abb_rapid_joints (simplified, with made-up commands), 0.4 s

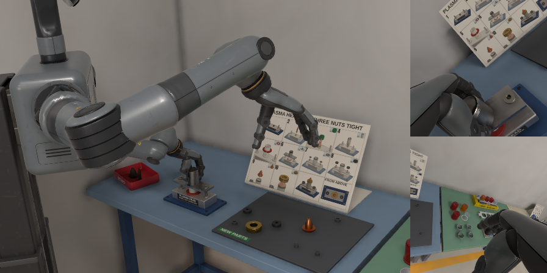R joints 49 92 -32 109 -99 71 -145, 543 -269 439, 0 0 -100, 100 0 0, 96, tips 17 -13 122, 29 106 123, 6 107 125, -18 107 121. L joints -22 39 -23 121 -12 -72 76, 401 338 86, -1 2 -100, -78 -63 -1, 34, tips 17 -22 123, 26 -72 125, 6 -72 124, -14 -42 56. Torso joints 817. Camera 230 -1270 853, 13 93 -35, 98 -16 -7
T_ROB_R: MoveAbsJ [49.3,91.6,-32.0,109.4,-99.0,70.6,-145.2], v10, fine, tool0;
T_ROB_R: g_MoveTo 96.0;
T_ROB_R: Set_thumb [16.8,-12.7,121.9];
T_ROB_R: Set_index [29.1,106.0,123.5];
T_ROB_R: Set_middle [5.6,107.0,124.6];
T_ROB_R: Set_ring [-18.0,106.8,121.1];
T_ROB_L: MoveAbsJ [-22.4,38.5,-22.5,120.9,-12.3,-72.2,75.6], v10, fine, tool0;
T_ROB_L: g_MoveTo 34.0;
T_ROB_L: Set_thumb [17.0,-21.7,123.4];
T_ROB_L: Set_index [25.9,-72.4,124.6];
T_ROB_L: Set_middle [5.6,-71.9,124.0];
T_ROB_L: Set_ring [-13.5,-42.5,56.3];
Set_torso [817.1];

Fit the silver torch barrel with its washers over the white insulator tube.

T_ROB_R: MoveAbsJ [49.3,91.8,-32.0,109.5,-98.9,70.5,-145.3], v10, fine, tool0;
T_ROB_L: MoveAbsJ [-22.4,38.2,-23.9,117.3,-13.8,-68.5,77.9], v60, fine, tool0;
T_ROB_L: g_MoveTo 19.0;
T_ROB_L: Set_thumb [19.2,-41.8,118.3];
T_ROB_L: Set_index [24.9,-60.1,121.8];
T_ROB_L: Set_middle [5.6,-62.7,121.2];
T_ROB_L: Set_ring [-13.4,-42.5,56.2];
